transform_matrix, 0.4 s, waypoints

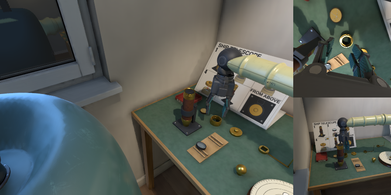R 724 -10 864, -10 -1 -100, 36 -93 -3, 56. Base. Camera 97 -186 1362, 59 56 -58, 66 -75 -5
matrix: 0.927 0.362 -0.095 0.724 0.363 -0.932 -0.005 -0.010 -0.091 -0.030 -0.995 0.864; gripper: 0.056
base: 0.000 0.000 0.000

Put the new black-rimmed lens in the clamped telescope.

matrix: 0.976 0.082 -0.203 0.646 0.086 -0.996 0.009 -0.048 -0.202 -0.026 -0.979 0.868
